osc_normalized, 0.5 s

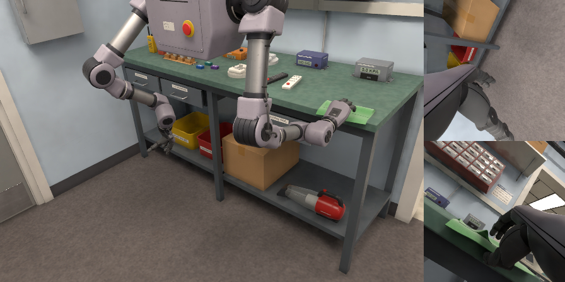R 422 -309 886, 84 4 -54, 54 2 84, 35, tips 15 21 124, 23 71 125, 5 72 125, -13 71 122, -33 71 109. L -17 328 695, -50 46 -74, -85 -11 51, 96, tips 15 12 123, 26 -105 124, 5 -106 125, -16 -106 122, -40 -102 103. Base. Camera -727 -780 1486, 59 62 -51, 69 -72 -8

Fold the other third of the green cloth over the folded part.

[-0.009, -0.001, 0.064, 0.000, 0.000, 0.000, 0.55, 0.001, 0.041, 0.000, -0.004, -0.044, 0.000, 0.000, -0.045, 0.003, 0.006, -0.062, -0.003, 0.011, -0.051, 0.000, 0.000, 0.000, 0.000, 0.000, 0.000, 0.000, -1.00, 0.000, 0.000, 0.000, 0.000, 0.000, 0.000, 0.000, 0.000, 0.000, 0.000, 0.000, 0.000, 0.000, 0.000, 0.000, 0.000, 0.000, 0.000]
